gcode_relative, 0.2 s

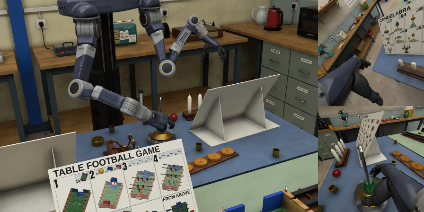R 481 -124 83, -41 51 -76, 79 61 -3, 72, tips 15 3 124, 23 90 125, 6 91 125, -10 41 63, -22 40 58. L 374 401 266, 0 0 -100, -88 -47 0, 96, tips 15 12 123, 21 -106 124, 4 -106 125, -13 -107 122, -28 -104 102. Base. Camera 1548 -1180 811, -66 64 -39, 71 71 -3

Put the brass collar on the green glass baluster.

T1 G91 G1 X2.4 Y-10.0 Z17.9 A-0.4 B-0.1 C-0.5 S72.5
T1 M100 (ring) 0.0 0.0 1.8
T2 G91 G1 X1.5 Y-0.7 Z0.7
